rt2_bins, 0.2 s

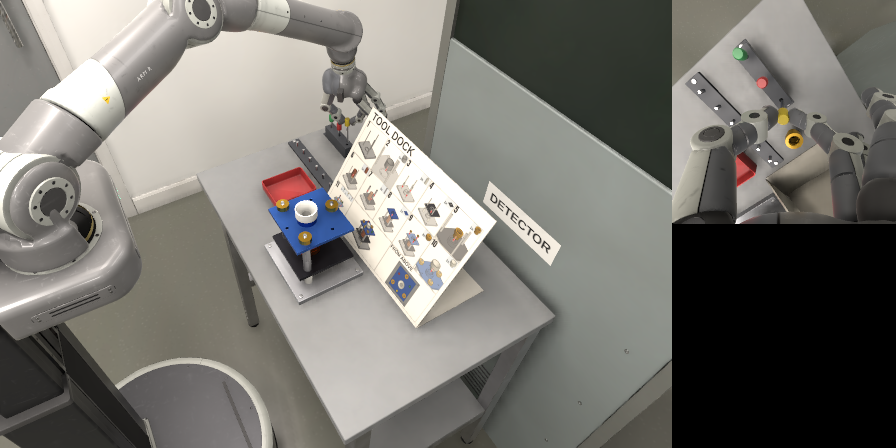R 768 323 952, 14 10 -99, 77 -64 4, 9, tips 0 -18 175, 30 94 176, 0 14 178, -30 94 176. Base. Camera 211 -651 1792, 31 58 -75, 88 -48 -1

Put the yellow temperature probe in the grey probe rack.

0 128 128 127 128 128 128 255 128 128 128 128 128 128 128 128 128 128 128 128 128 128 128
